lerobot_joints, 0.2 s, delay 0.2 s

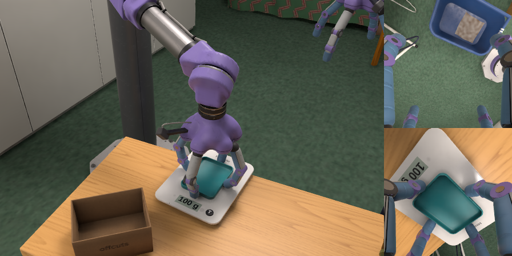R joints 50 -1 24 26 -88 -83, 722 -249 36, 0 0 -100, -34 94 0, 116, tips 0 -68 179, 55 0 179, 0 67 179, -51 0 179. L joints 49 0 55 47 -131 138, 736 258 232, 0 0 -100, 0 -100 0, 195, tips 0 110 179, 110 0 179, 0 -110 179, -110 0 179. Camera 1199 -715 679, -60 52 -60, 64 76 1
{"right_j1.pos": 50.2, "right_j2.pos": -0.7, "right_j3.pos": 24.1, "right_j4.pos": 25.6, "right_j5.pos": -88.3, "right_j6.pos": -83.3, "right_grip.pos": 59, "right_thumb_x.pos": 0.0, "right_thumb_y.pos": -68.2, "right_thumb_z.pos": 178.6, "right_index_x.pos": 55.4, "right_index_y.pos": 0.0, "right_index_z.pos": 178.7, "right_middle_x.pos": -0.1, "right_middle_y.pos": 67.3, "right_middle_z.pos": 179.1, "right_ring_x.pos": -50.5, "right_ring_y.pos": -0.1, "right_ring_z.pos": 179.0, "left_j1.pos": 48.7, "left_j2.pos": 0.0, "left_j3.pos": 55.3, "left_j4.pos": 47.5, "left_j5.pos": -130.8, "left_j6.pos": 137.5, "left_grip.pos": 100, "left_thumb_x.pos": 0.0, "left_thumb_y.pos": 109.8, "left_thumb_z.pos": 178.8, "left_index_x.pos": 109.9, "left_index_y.pos": 0.0, "left_index_z.pos": 178.8, "left_middle_x.pos": 0.0, "left_middle_y.pos": -109.9, "left_middle_z.pos": 178.8, "left_ring_x.pos": -109.9, "left_ring_y.pos": 0.0, "left_ring_z.pos": 178.8}

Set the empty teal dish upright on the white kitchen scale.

{"right_j1.pos": 50.2, "right_j2.pos": -0.7, "right_j3.pos": 24.0, "right_j4.pos": 25.5, "right_j5.pos": -88.2, "right_j6.pos": -83.3, "right_grip.pos": 76, "right_thumb_x.pos": 0.0, "right_thumb_y.pos": -85.3, "right_thumb_z.pos": 178.6, "right_index_x.pos": 80.3, "right_index_y.pos": 0.0, "right_index_z.pos": 178.7, "right_middle_x.pos": -0.1, "right_middle_y.pos": 84.3, "right_middle_z.pos": 179.0, "right_ring_x.pos": -85.3, "right_ring_y.pos": -0.1, "right_ring_z.pos": 177.5, "left_j1.pos": 48.7, "left_j2.pos": 0.0, "left_j3.pos": 55.2, "left_j4.pos": 47.5, "left_j5.pos": -130.8, "left_j6.pos": 137.5, "left_grip.pos": 100, "left_thumb_x.pos": 0.0, "left_thumb_y.pos": 109.8, "left_thumb_z.pos": 178.8, "left_index_x.pos": 109.9, "left_index_y.pos": 0.0, "left_index_z.pos": 178.8, "left_middle_x.pos": 0.0, "left_middle_y.pos": -109.9, "left_middle_z.pos": 178.8, "left_ring_x.pos": -109.9, "left_ring_y.pos": 0.0, "left_ring_z.pos": 178.8}
